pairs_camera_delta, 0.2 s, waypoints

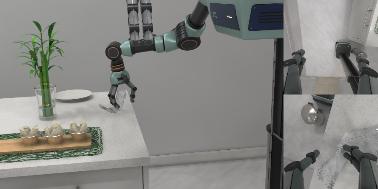R -76 32 1733, 17 93 31, -87 30 -40, 61, tips 0 -38 146, 12 39 147, -12 41 147. L -9 -116 734, 4 97 25, -12 -25 96, 126, tips 0 75 145, 12 -74 147, -12 -74 147. Camera 1415, -4 -97 -25

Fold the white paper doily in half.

R: position x=+9 y=-15 z=+8 rotation rx=-2.2 ry=-4.4 rz=+1.9 grip=+8 thumb thumb_x=+0 thumb_y=-8 thumb_z=+0 index index_x=+0 index_y=+5 index_z=+0 middle middle_x=+0 middle_y=+3 middle_z=+0 | L: position x=+0 y=+0 z=+0 rotation rx=+0.0 ry=+0.0 rz=-0.1
